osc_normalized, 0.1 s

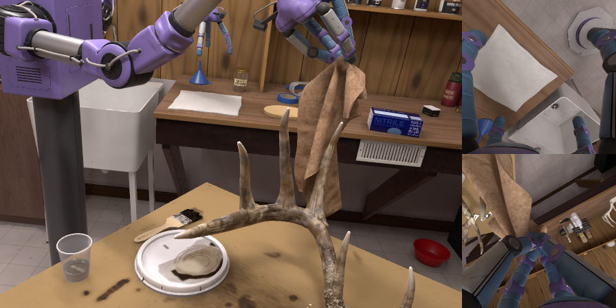R 852 -470 457, 70 6 -71, 67 29 68, 0, tips 0 -10 182, 8 0 183, -1 10 183, -13 5 180. L 444 406 298, 0 0 -100, 0 -100 0, 195, tips 0 110 179, 110 0 179, 0 -110 179, -110 0 179. Camera 698 -1289 583, -5 91 -41, 99 10 9

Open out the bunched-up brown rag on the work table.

[0.023, -0.012, 0.013, -0.012, -0.011, 0.011, 1.00, 0.000, 0.000, 0.000, 0.000, 0.000, 0.000, 0.000, 0.000, 0.000, 0.000, 0.000, 0.000, 0.000, 0.000, 0.000, 0.000, 0.000, 0.000, -1.00, 0.000, 0.000, 0.000, 0.000, 0.000, 0.000, 0.000, 0.000, 0.000, 0.000, 0.000, 0.000]
